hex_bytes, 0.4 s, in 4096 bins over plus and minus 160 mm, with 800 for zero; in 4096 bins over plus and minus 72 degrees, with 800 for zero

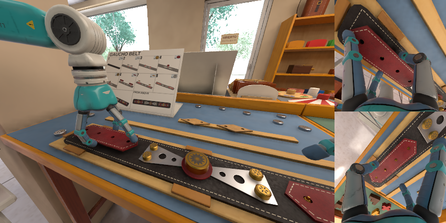R 272 114 75, 0 100 0, 36 0 93, 68, tips 0 -41 123, 96 0 109, 0 41 123, -96 0 108. L -160 163 243, 0 100 0, 36 0 93, 53, tips 0 33 123, 89 0 115, 0 -33 124, -90 0 113. Base. Camera 1059, 0 38 92, 100 0 0

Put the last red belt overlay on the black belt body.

8008008008008008007588008008008008008008008008008008008008007F485A800800800B2B800800800800800800800800800800800800800800800
